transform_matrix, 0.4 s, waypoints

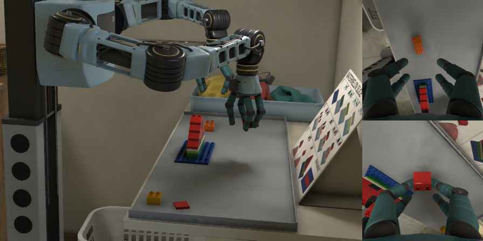R 522 -67 133, 1 0 -100, 62 -78 0, 25, tips 18 -21 130, 19 20 131, -19 30 133, -19 -31 133. L 411 250 156, 0 0 -100, 99 -17 0, 55, tips 19 35 131, 19 -36 131, -19 -35 131, -19 36 131. Base. Camera 552 -1675 559, -12 96 -26, 99 13 3
right matrix: 0.781 0.625 0.008 0.522 0.625 -0.781 0.003 -0.067 0.008 0.002 -1.000 0.133; gripper: 0.025; thumb: 0.018 -0.021 0.130; index: 0.019 0.020 0.131; middle: -0.019 0.030 0.133; ring: -0.019 -0.031 0.133
left matrix: 0.167 0.986 0.002 0.411 0.986 -0.167 -0.004 0.250 -0.003 0.003 -1.000 0.156; gripper: 0.055; thumb: 0.019 0.035 0.131; index: 0.019 -0.036 0.131; middle: -0.019 -0.035 0.131; ring: -0.019 0.036 0.131
base: 0.000 0.000 0.000

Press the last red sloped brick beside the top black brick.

right matrix: 0.373 0.928 -0.004 0.437 0.928 -0.373 0.014 -0.023 0.011 -0.009 -1.000 0.157; gripper: 0.010; thumb: 0.018 0.004 0.119; index: 0.019 -0.019 0.106; ring: -0.019 -0.032 0.133
left matrix: 0.167 0.986 0.003 0.411 0.986 -0.167 -0.003 0.250 -0.002 0.003 -1.000 0.156; ring: -0.019 0.035 0.131
